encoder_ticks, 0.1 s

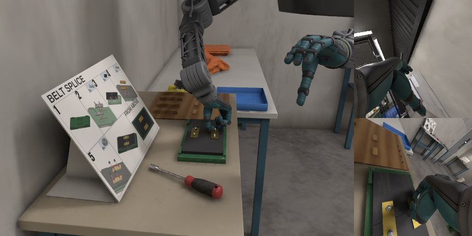R joints 64 12 -99 65 99 -87 -136, 430 -41 22, 6 7 -100, -99 -12 -7, 4, tips 17 33 106, 18 61 108, 6 43 74, -10 40 66. L joints -9 45 -14 130 -44 -52 78, 539 325 300, 79 22 -57, -55 -15 -82, 96, tips 15 12 123, 21 -106 124, 4 -106 125, -13 -107 122. Torso joints 551. Base. Camera 1045 698 479, -49 -78 -39, -84 54 -2
2773,2184,925,2783,3173,1055,499,4,17,33,106,18,61,108,6,43,74,-10,40,66,1940,2563,1885,3523,1550,1451,2932,96,15,12,123,21,-106,124,4,-106,125,-13,-107,122,551,0,0,2048

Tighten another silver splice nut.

2773,2182,923,2783,3169,1057,502,4,17,33,106,18,61,108,6,43,74,-10,40,65,1940,2563,1886,3523,1550,1452,2932,96,15,12,123,21,-106,124,4,-106,125,-13,-107,122,551,0,0,2048
